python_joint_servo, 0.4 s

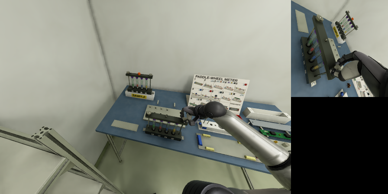R joints 105 118 86 131 -102 -66 21, 352 -382 1055, 1 1 -100, 99 -12 1, 17, tips 21 26 104, 19 54 105, 6 57 105, -9 36 47. Torso joints 828. Base. Head -24 40. Camera 127 -37 1511, 70 -31 -64, -41 -91 0
arm.servo_j([1.826, 2.060, 1.507, 2.282, -1.777, -1.154, 0.374])
arm.gripper.move(0.017)
arm.move_thumb(0.021, 0.026, 0.104)
arm.move_index(0.019, 0.054, 0.105)
arm.move_middle(0.006, 0.057, 0.105)
arm.move_ring(-0.009, 0.036, 0.047)
torso.move(0.828)
base.move(0.000, 0.000, 0.000)
head.move(-0.420, 0.696)

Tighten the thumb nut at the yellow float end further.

arm.servo_j([1.822, 2.056, 1.511, 2.308, -1.832, -1.176, 0.480])
arm.gripper.move(0.000)
arm.move_thumb(0.017, 0.052, 0.093)
arm.move_index(0.018, 0.037, 0.099)
arm.move_middle(0.004, 0.038, 0.098)
